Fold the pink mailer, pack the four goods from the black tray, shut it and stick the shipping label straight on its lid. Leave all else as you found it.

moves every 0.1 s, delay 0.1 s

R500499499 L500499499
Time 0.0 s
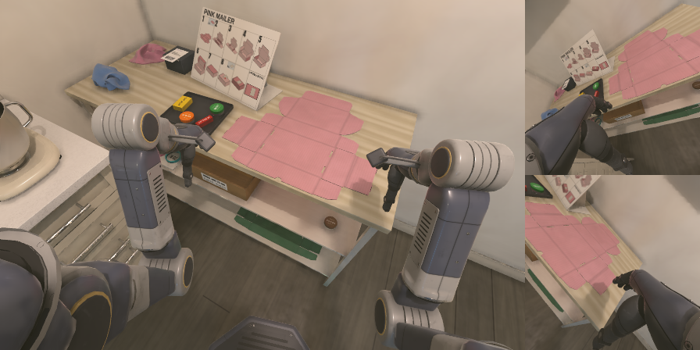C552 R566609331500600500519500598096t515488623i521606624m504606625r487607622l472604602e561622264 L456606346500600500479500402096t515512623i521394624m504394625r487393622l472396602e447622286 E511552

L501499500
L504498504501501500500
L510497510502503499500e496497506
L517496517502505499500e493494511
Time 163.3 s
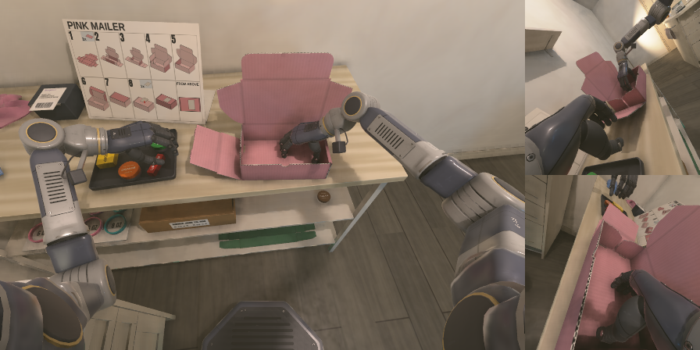C555 R525640368499600501404499528077t515501624i521593625m504593625r487594622l473594608e591587297 L433617351539590520418544462031t515476624i521430625m504430626r488430622l472427609e413617270 E500555

R502501498500499500500 L503500496500499500500 B502506496
R503501498t501500500 L503499496 B501505497
R502501498500499500500m500502500 L502499497 B501503498
Re501497502 B501502498
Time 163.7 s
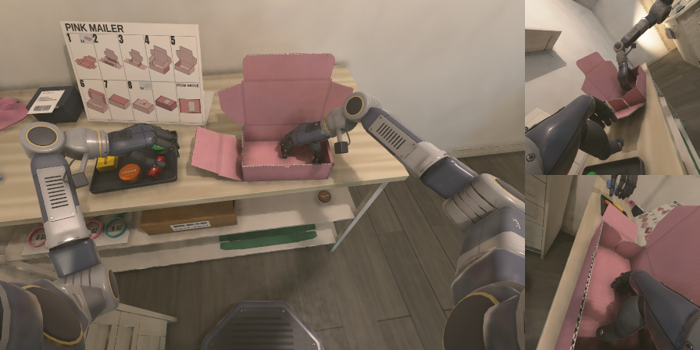C555 R526640368499600501404498527077t514500625i521593625m504593626r487594622l473594608e591587297 L435618349539590520419544461031t515476624i521430625m504430626r488430622l472427609e415619268 E500555

R501501499t501500499
hold
Rm499501500
hold
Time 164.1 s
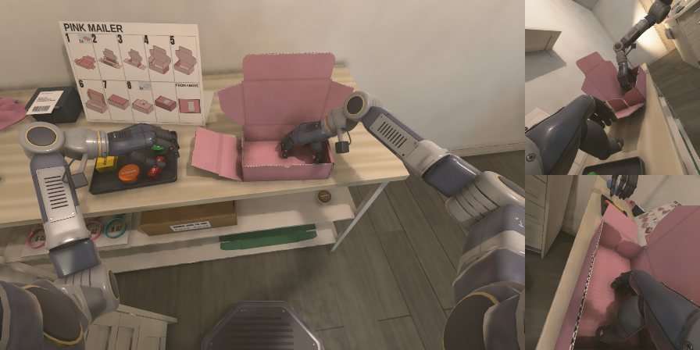C555 R526640368499600501404498526078t515501624i521593625m504594625r487594622l473594608e592586297 L435617349539590520419544461031t515476624i521430625m504430626r488430622l472427609e415619268 E500555

hold
R500502499t500499501 L501501516500506500500
R500506499 L502505531500512499500
R500509500 L502514526500511498500
R501512499m500499500 L502522513501507497500
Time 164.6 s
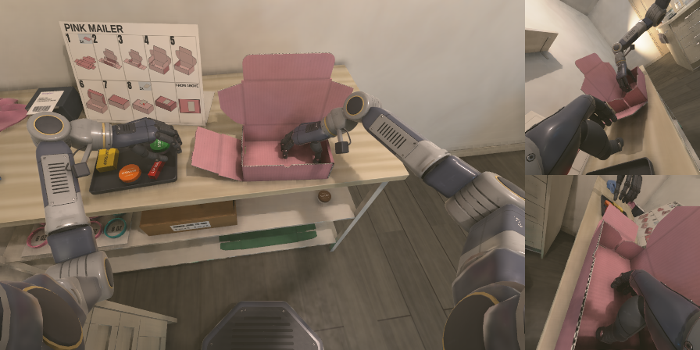C555 R526640368499600501404498526079t515500624i521593625m504594625r487594622l473594608e592586298 L435618356541590516416545469031t515476624i521430625m504430626r488430622l472427609e411614276 E500555

Rt500502500 L502526505502504496500
R503512498 L501526502502502496500
Rt500503500m500501501 L501517501501501498500
hold
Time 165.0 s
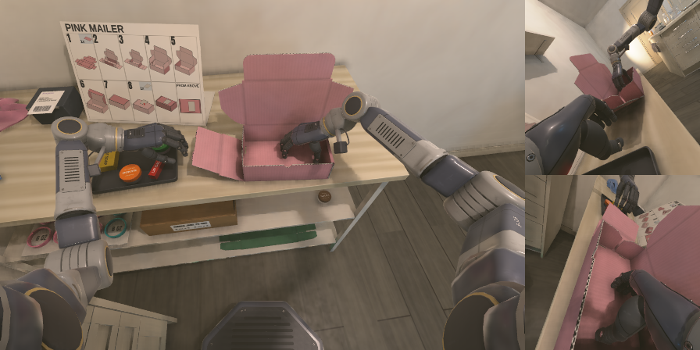C555 R525640369499600502404499527080t515498624i521593625m504593625r487594622l473594608e591586299 L436629360548587515417550476031t515476624i521430625m504430626r488430622l472427609e412613279 E500555

Rt500504501
Ri499501500
Rt500505501
hold
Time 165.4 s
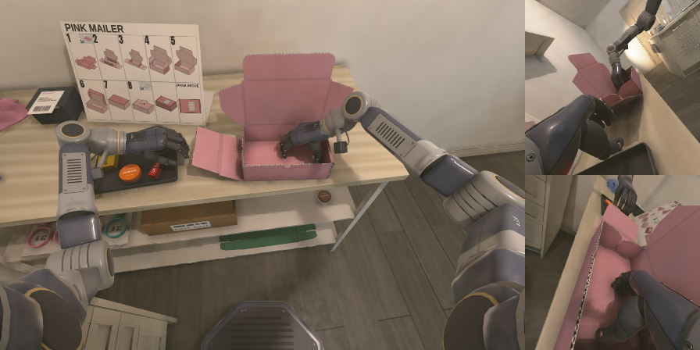C555 R525640369499600502404499527080t515498624i521594625m504593625r487594622l473594608e591586299 L436630360548586515417550477031t515476624i521430625m504430626r488430622l472427609e413613279 E500555

Rt500505501 L501500501
Ri501499500 L501499502
Rt500506501m500501502
hold
hold
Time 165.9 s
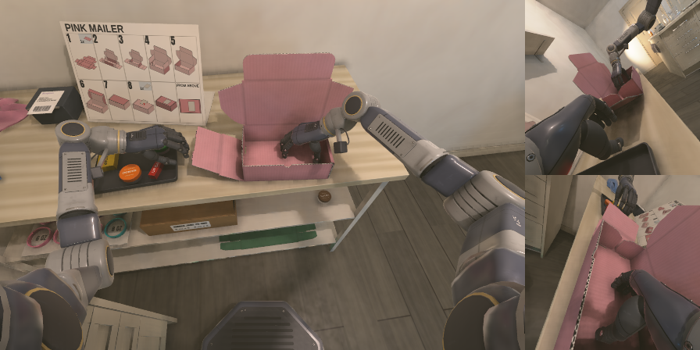C555 R526640369499600501404499527079t515499624i521593625m504594625r487594622l473594608e591586299 L436630360548586515417550477031t515476624i521430625m504430626r488430622l472427609e412613280 E500555

Rt499506500 L507497500500501499500t500509500i500492500m500492499r500492500l500492500
L514495500500502498500t500514500i500487500m500487499r500488500l500487500
Rt499507500 L517494501500503498500t500512500m500488500r500488500
L518492501501503497500
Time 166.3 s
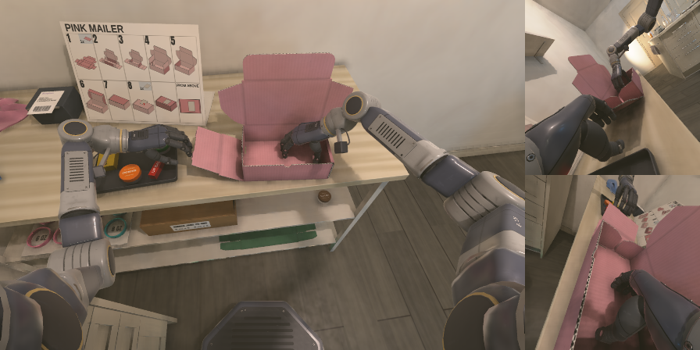C555 R526640369499600502404498527079t515499624i521593625m504594625r487594622l473594608e591586299 L439629360550586514417552478044t515482625i521424625m504424625r488423622l472420610e413613280 E500555

L523489501501503497500i501494500
Rm500500501 L528486501500503497500
Rt500508501 L532487502500503496500i501496501
Rt500509501 L534489502501502495500
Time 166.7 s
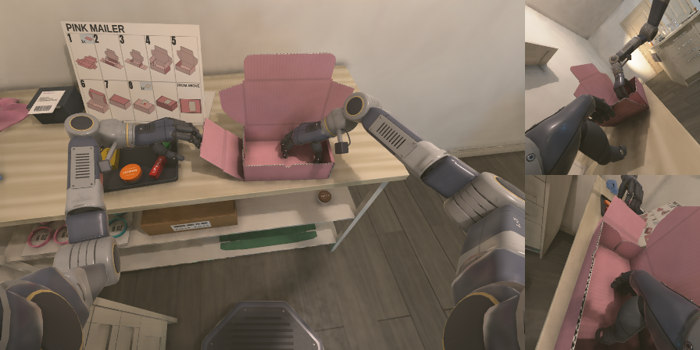C555 R526640369498600502404498527080t515498624i521593625m504593625r487594622l473594608e592587299 L447622361556582514420557482057t515489624i521417625m504416625r488417622l472415609e416613282 E500555

L535494502501501494500i500501500m501501500
L534496502501501494500e510505498
Rt499509501 L531500502501500496500e508505497
Rm499499501 L529504501501500497500
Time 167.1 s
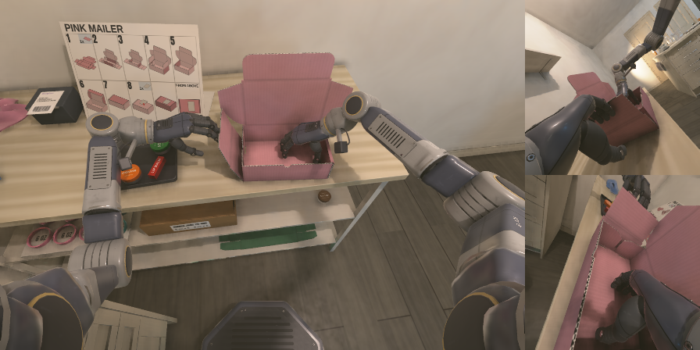C555 R525640369499600502404498527079t515499624i521593625m504594625r487594622l473594608e591586299 L461618361563576514425565485057t515489624i521417625m504417625r488417622l472415609e420615281 E500555

Rt499509502 L526506501500500498500
L524508501
L522510500
Rt499509501m499499501 L519511500500500502500
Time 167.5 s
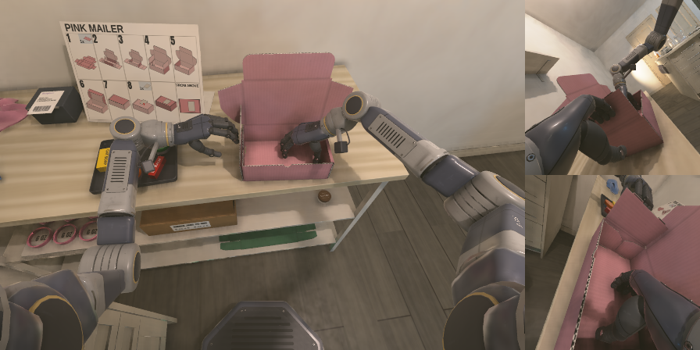C555 R526640369499600502404499527079t515500625i521593625m504594625r487594622l473594608e591586299 L472620362566574514427567485057t515489624i521417625m504417625r488417622l472415609e424617280 E500555

L516513501499500505500
L515514501498500509500
Rt499509500m500498501 L517512501497500514500
L518508501496500517500
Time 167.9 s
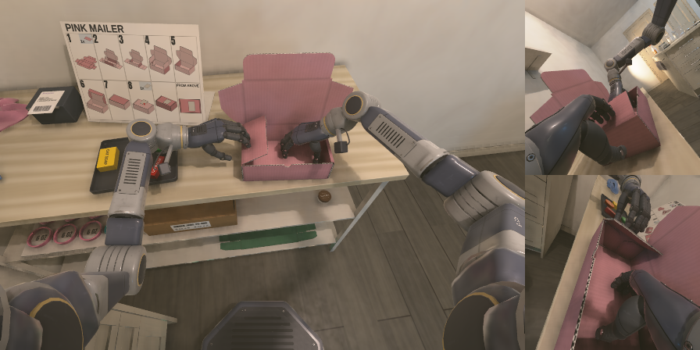C555 R526640369499600502404499527079t515500625i521593625m504594625r487594622l473594608e591586299 L479625362561578514423562484057t515489624i521416625m504417625r488417622l472415609e426618281 E500555

L518506501496500519500m499499501
L516505501496500519500
Rt499510500 L512504501496500519500m499501501
L508505501496500519500
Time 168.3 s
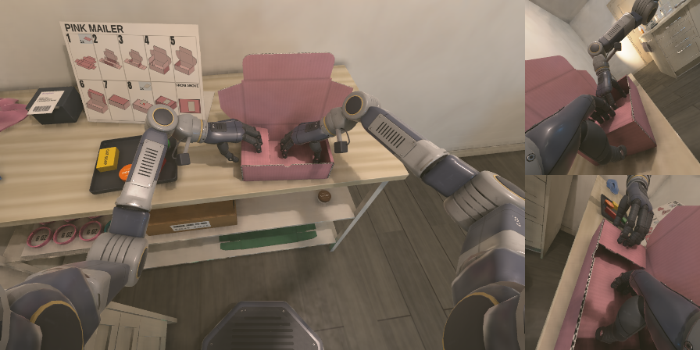C555 R525640369499600502404498527079t515500624i521593625m504594625r487594622l473594608e591586299 L485628362538592508410539481058t515489624i521417625m504416625r488417622l472415609e426615286 E500555

Rm500497501 L505509501496500518500m500502500
L502513501496500517500
L500510501498500511500m501502500
Rt499510501m500496501
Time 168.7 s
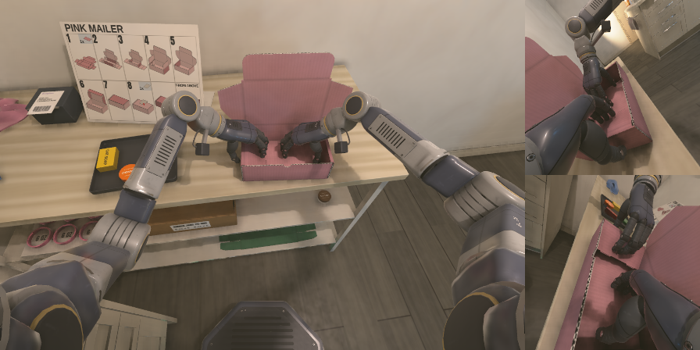C555 R526640369499600502404498527079t515500624i521593625m504595625r487594622l473594608e591586299 L487631362512599503403512480058t515489624i521417625m503416625r488417622l472415609e426610293 E500555

hold
hold
Rm499495501 L495505503499505503500t500495500i500505500m500501500r500505500l500504500
L491510505499510505500
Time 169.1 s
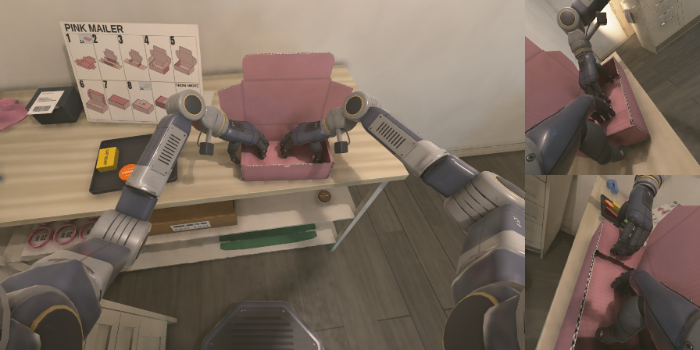C555 R526640369499600502404498527079t515500624i521593625m504595625r487594622l473594608e591586299 L486632362509600503403509480058t515489624i521417625m504416626r488417622l472415609e426610293 E500555

Rt499511502 L491511504499508504500i500505500r500501500l500504500
Rm500495501 L492509502t500496500i500499500r500498500l500504500
L495506501t500496500l500504500
Rm500495501 L498503501500500500500l500504500
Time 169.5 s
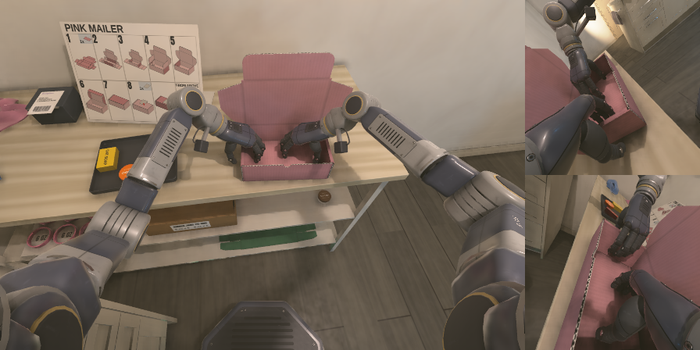C555 R525640369499600501404499527079t515500625i521593625m504594625r487594622l473594608e591586299 L483636363504600501401504490051t515484624i521420625m504417626r488418622l472420610e426607296 E500555

L499502501t500496500l500504500
Rt499511500 Lt500496500l500499500
Rm500494501
Lt499497500
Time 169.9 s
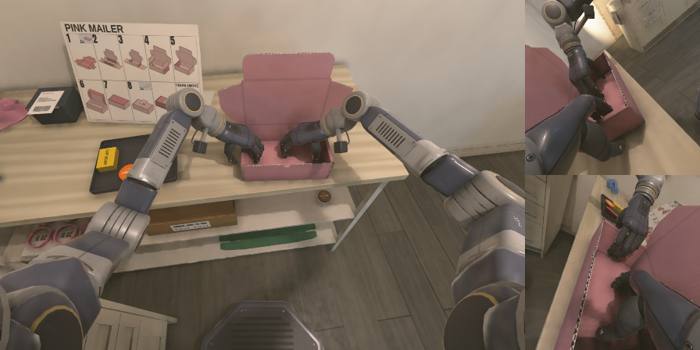C555 R525640369499600502404499527078t515500625i521593625m504594625r487594622l473594608e591586299 L482637364504600501401504490047t516480624i521418625m504417626r488417622l472423609e426607296 E500555

Lt499497500
Lt500497500l500499500
Lt500497500
Rm500493500 Lt500497500
Lt500497500
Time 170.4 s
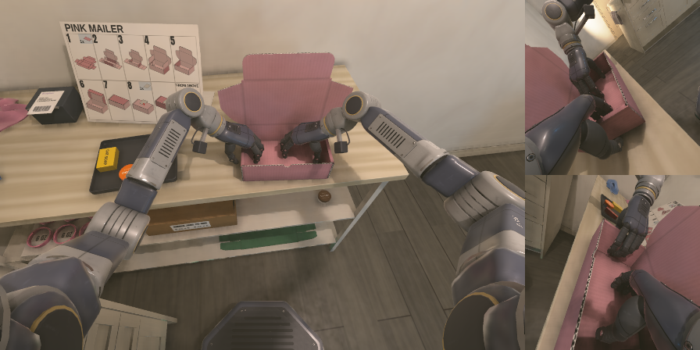C555 R525640369499600502404498527079t515500624i521593625m504594625r487594622l473594608e591586299 L482637364504600501401504490043t515475624i521418625m504417626r488417622l472420610e426607296 E500555

Lt500497500l500499500
L500501500t500497500
Rt499512501 L500502500t500497500
Rm500494501 L500503500t500497500l500499500
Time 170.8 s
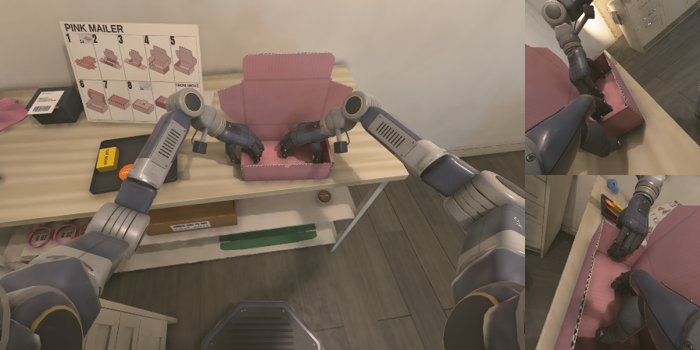C555 R525640369499600501404499527078t515500624i521593625m504593625r487594622l473594608e591586299 L482637363504600501401504490039t515471624i521418625m504417626r488417622l472420610e426607296 E500555

L500504500t500497500
L500504500
Rt499513500 Lt500498500l500499500
Lt500498500
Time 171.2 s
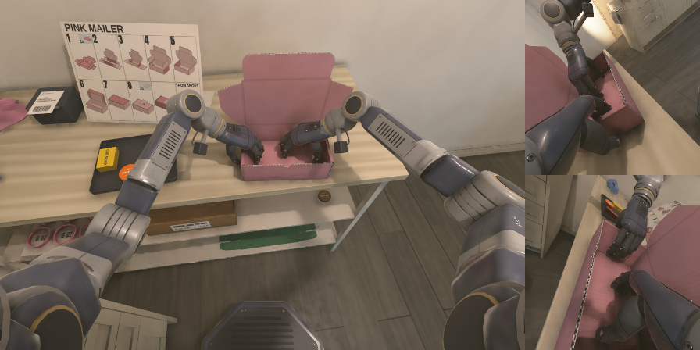C555 R525640369499600502404499527078t515500624i521593625m504593625r487594622l473594608e591586299 L482638363504600501401504490036t515468624i521418625m504417626r488417622l472419610e426607295 E500555

Lt500500499i500502500l500499500
Rt499513501 Lt501490496i499507499m500504499r500502500
Lt502479492i499514499m500508499r500503500
Lt503472487i499518497m500510498r500504499l500501500
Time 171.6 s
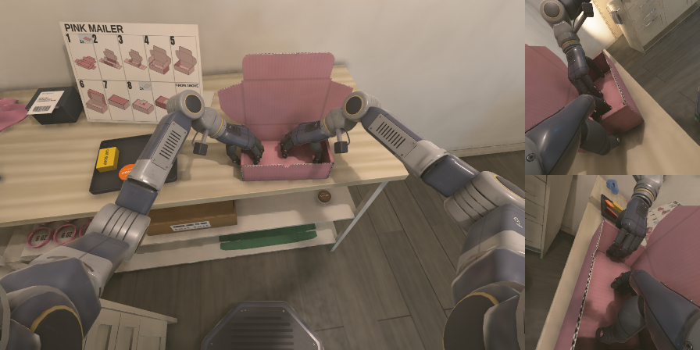C555 R525640369499600502404498527078t515500624i521593625m504594625r487594622l473594608e591586299 L482638363504600501401504490030t516464623i521420625m504418625r488418622l472418610e426607295 E500555

Li500515498r500505499
Lt503475488i500516497m500508498r500505499
L502499500t503476489
L501497500
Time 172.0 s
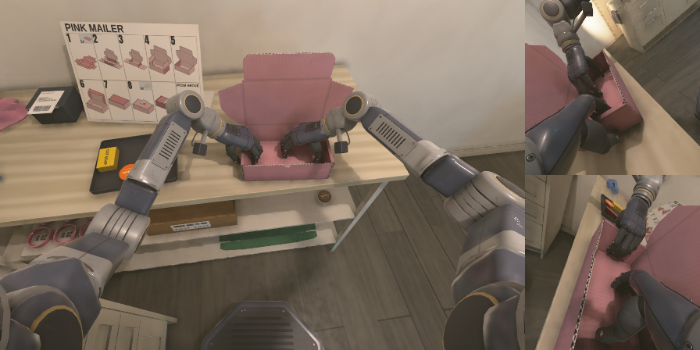C555 R526640369499600502404499527078t515499624i521593625m504593625r487594622l473594608e591586298 L482638363504600501401504490022t516461622i521424625m504422625r488422621l472419610e426608295 E500555

Rt499514501 L500495501t503475488i499515497m500507499r500503500
Rm500494502 L500494501i499516497m500508499
L499493501r500503500
Rm500495502 L499494501t503476489i500515497r500504500e496496502
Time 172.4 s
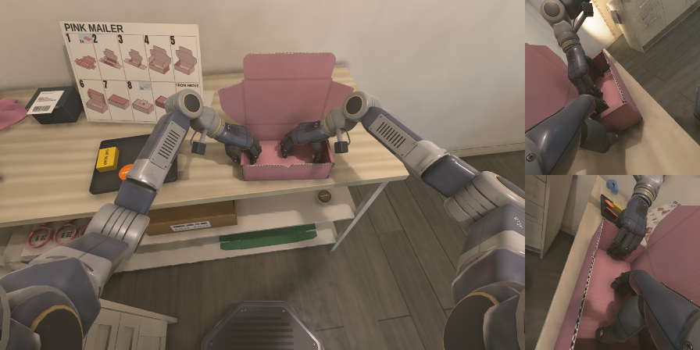C555 R526640368499600502404498527078t515500624i521593625m504593625r487594622l473594608e591586298 L481638363504600500401504490018t516458622i520427625m504425625r488424621l472419610e426607295 E500555

L498495501m500506499
Rt499513501 L498496500t502477489i500514497m500506499r500504500
L498496500t502478489i500514496m500507498r500504499
Rt499512501 Li500514496r500504499
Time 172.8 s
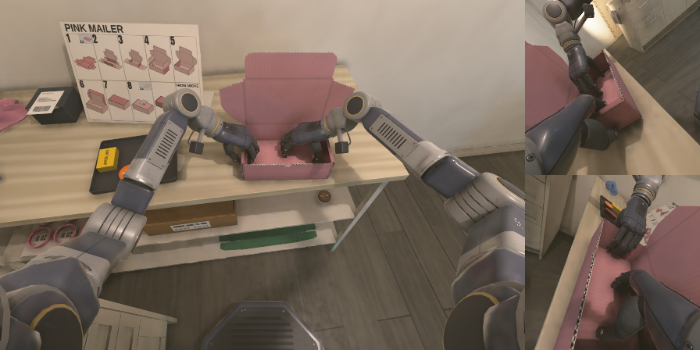C555 R525640369498600502404497527076t515502625i521593625m504593625r487594622l473594608e592587298 L480637363504600501401504490009t516454621i521430625m504428625r488427621l472419610e425607295 E500555

L500496501t502480490i500514496m501506498r500504499
Rm500496501
Rt499511500 Lr500502500
Lm500505499r500502500
Rt499510500m500497501 Lt502480490
Lr500503500
Li499513496
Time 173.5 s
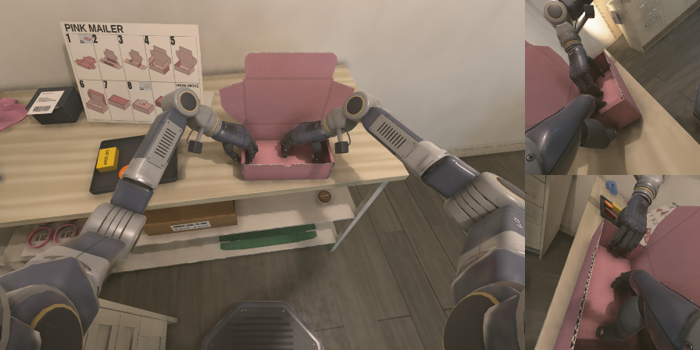C555 R526640369498600502404497527076t515502624i521593625m504592625r487594622l473594608e592587298 L479637363504600501401504490004t516452621i521433624m504431624r488429621l472419610e424607295 E500555

Rt499510500 Lt502479489m500506498
Rt500509500 Lr500504499
Rm499498502
hold
Rt499509501 Li499513496
Rt500508501 L501500500
L501502500
Rm500499501 L501504500
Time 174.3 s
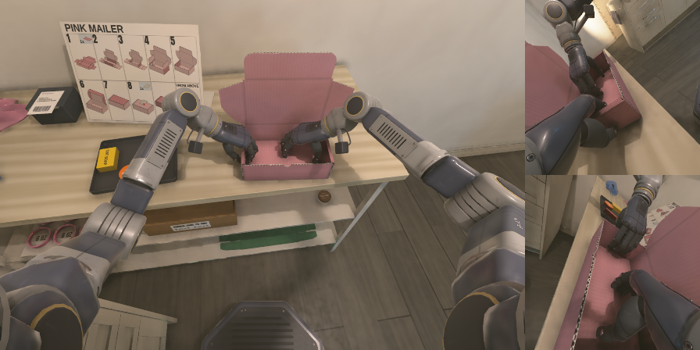C555 R526640369498600502404497527076t515502624i521593625m504592626r487594622l473594608e592587298 L480637363504600501401504490004t516452622i521434624m504432624r488430621l472419610e425607295 E500555

L500505501
Rt500507501 L500506500
L500508500
hold
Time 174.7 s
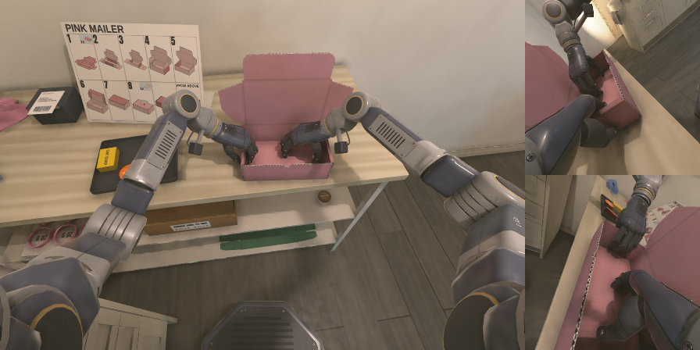C555 R526640369499600502404498527076t514502624i521593625m503593626r487594622l473594608e591586299 L480638364504600501401505490004t516452622i520434624m504432624r488430621l472419610e425607295 E500555

Rt501506501m501500500
hold
Rt501505501
hold
hold
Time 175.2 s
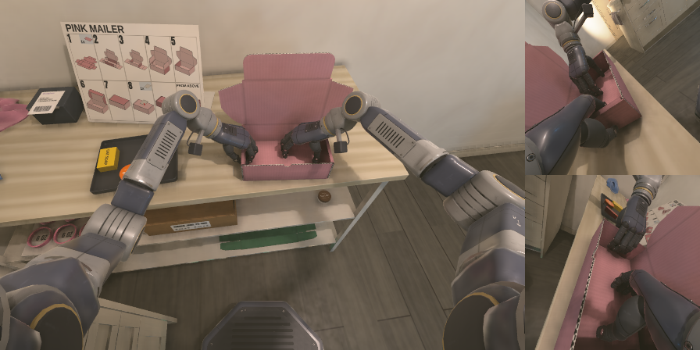C555 R526640369500600502404499527076t515502625i521593625m504593625r487594622l473594608e591586299 L480638364505600502401505490004t516452622i520434624m504432624r488430621l472419610e425607295 E500555

Rt501504500 L502506501t501487494i500508498m500503499r500502499
L503504501t500498499i500501500m500501500r500501500
Rt501503500 L504503501t500501500i500499500m500499500r500499500l500499500
Rm501501501 L504502501t500502500i500497500m500497500r500497500l500497500
L504500500t500502499i500496500m500495500r500495500l500498500
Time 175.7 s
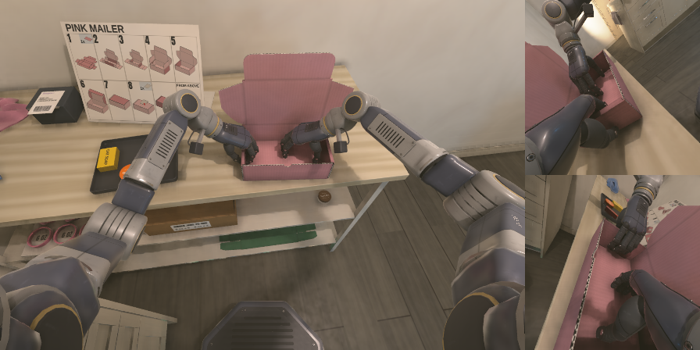C555 R526640369500600502404499527076t515501624i521593625m504592625r487594622l473594608e591586299 L480638364504600501401505490007t516455623i521433624m504432624r488430621l472419610e425607296 E500555

Rt501503501 L504498500t499507500i500493501m500493501r500493500l500495500
Lt499526500i500484501m500485501r500486501l500491498
Rm500502501 L501500499t499536500i500481501m500482501r500484501l500487496
Lt500530500i500487500m500488500r500489500l500492497
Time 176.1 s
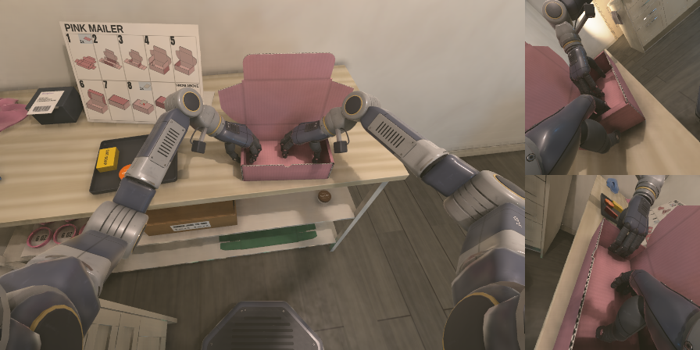C555 R526640369499600502404499527076t515502625i521593625m505593625r487594622l473594608e591586299 L481637364504600501401504490026t515465623i521425625m504423625r488422621l472412609e425607296 E500555

Rt500502500 Lt500513500i500496500m500497500r500497500l500497499
Rt500501500 Lt500501501i500503500m500503500r500503500l500502501
Lt500497501m500504500r500504500l500504502
Rm499502501
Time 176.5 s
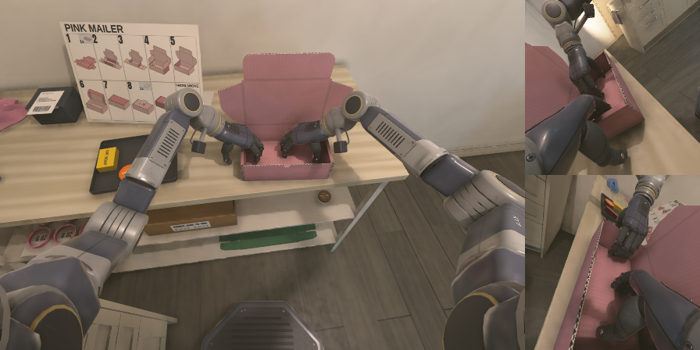C555 R526640369499600502404499527076t515502625i521593625m504593625r487594622l473594608e591586299 L481637364504600501401504490064t515492624i521413625m504413625r488412622l472405607e425607296 E500555

Lt500499500l500504501
Rt501500500 Ll500504501
Rt501500500m500503501 Ll499502500
Ll500503501
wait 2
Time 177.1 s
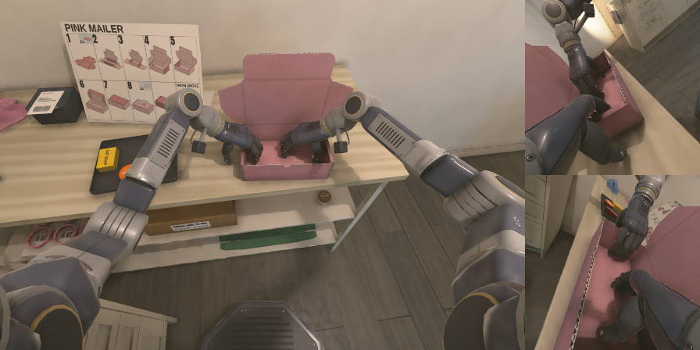C555 R525640369499600502404499527076t515501624i521593625m504593625r487594622l473594608e591586299 L481637364504600501401504490060t515490624i521416625m504415625r488415622l472411609e425607296 E500555

L500501500l500501500
Rm500504501
hold
hold
R502510497t500509500i500491500m500492500r500491500l500491502 L500486500t500495500i500505500m500505500r500505500l500504500
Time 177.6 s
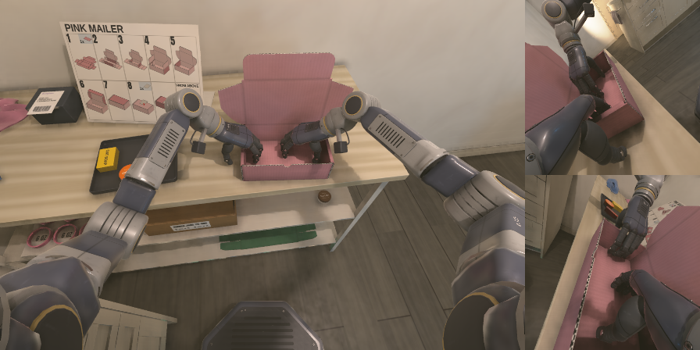C555 R526640369499600502404499527076t515502624i521593625m504593625r487594622l473594608e591586299 L481638364504600501401504490060t515490624i521416625m504415625r488415622l473413609e425607296 E500555

R502507497t500512500i500488500m500488500r500488500l500489502 L500471501
R501504498i500489500r500489500l500494501 L500464501i500505500m500505500r500505500l500504500
R501499498t500506500l499501499 L500465499t500496500i500505500m500505500r500505500l500504500
R500486498t500506500l499505498 L495465499500501500500t500496500i500505500m500505500l500504500
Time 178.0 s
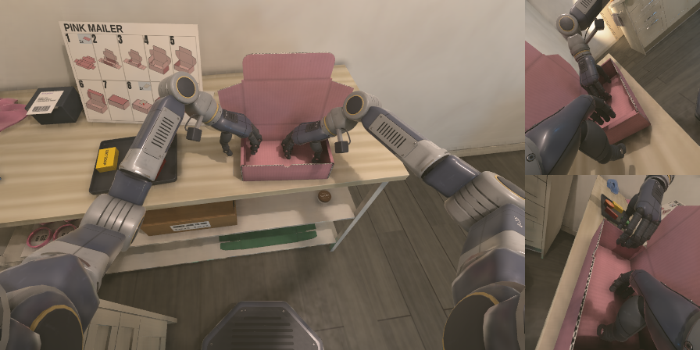C555 R526640368499600501404499526058t515508624i521581625m504582625r487582622l474582611e591586297 L481624364504600501401504490049t515486624i521421626m504421625r488421622l473418609e424603299 E500555

R499470498t500505500l499504498 L487467500500502500500t500496500r500503500l500504500
R499459498t501508500i500496500m500498500l499501498e507480505 L471477500500504500500t500495500i500503500m500501500
R501455498t500503500i499500500m500499500l499505498e507477506 L457488500499507500500t500499500i500501500m500501500
R508456499500502501500l499500499e509479502 L451494501499508500500
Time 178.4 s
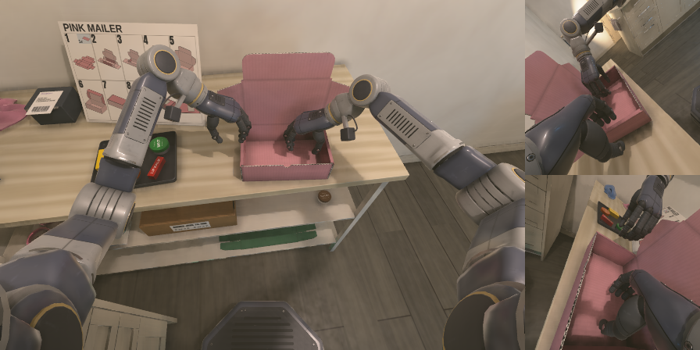C555 R526627367499600501404498526050t515514624i521579625m504580625r487581622l473582611e594581298 L472614364504600501400504495041t515481624i521425626m504424625r488424622l473422609e421598301 E500555

R518460499500505501500i500502500l499501499 L450496501500507500500i500499500
R533469499500510501500l500498500 L452499499500507500500
R545478498500513502500 L453502497500507501500e481489498
R550483499500515503500 L456506495500506502500e481491496
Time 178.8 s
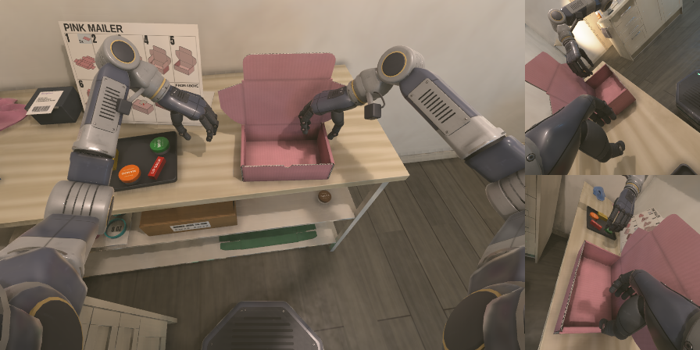C555 R537611367497600502407497537051t515514624i521580625m504580625r487581622l472583609e600574295 L451613364504600500400504506042t515482624i521425626m504425625r488424622l473422609e414594300 E500555

R548485501499517504500 L457509493500506502500
R542487504498517504500e514496482 L457512492500506501500
R537489506497517504500e511494487 L457513492500506501500e483491494
R534491507497518504500e508495490 L457513492500505502500e481489493
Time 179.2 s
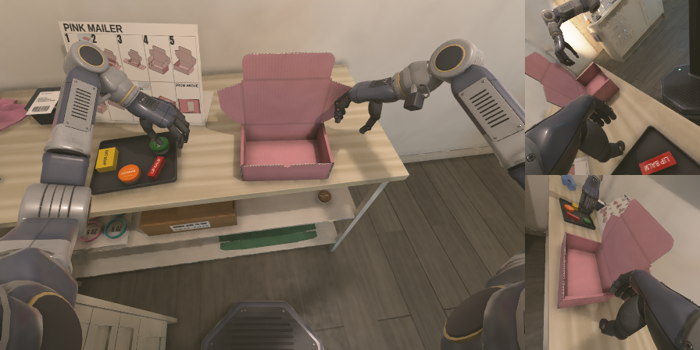C555 R556605369492600501419492559051t515514624i521580625m504580625r487581622l472583609e609573285 L431617362502600500401502515042t515482624i521425626m504425625r488424622l473422609e406592298 E500555

R533492508497518505500e506497491 L460511492500505502500e484489495
R532492507497517505500e505497493 L475507494
R532493507497517505500e504497495
R533493507497517505500e504496494 L500500499
